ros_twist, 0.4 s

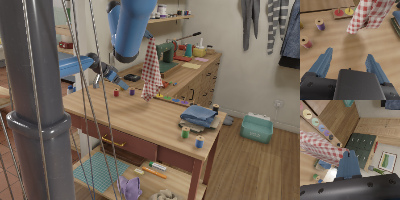R 590 25 1226, 61 -56 -56, 53 -23 82, 2. L 470 113 974, 67 -32 -67, -43 -90 0, 80. Base. Camera -492 -530 1419, 82 40 -42, 46 -88 7

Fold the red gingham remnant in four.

right_twist: {linear: {x: 0.002, y: 0.004, z: -0.001}, angular: {x: 0.13, y: -0.12, z: -0.13}}
right_gripper: {position: 0.000}
left_twist: {linear: {x: 0.000, y: 0.000, z: 0.000}, angular: {x: 0.00, y: 0.00, z: 0.00}}
left_gripper: {position: 0.080}
cmd_vel: {linear: {x: 0.000, y: 0.000}, angular: {z: 0.000}}
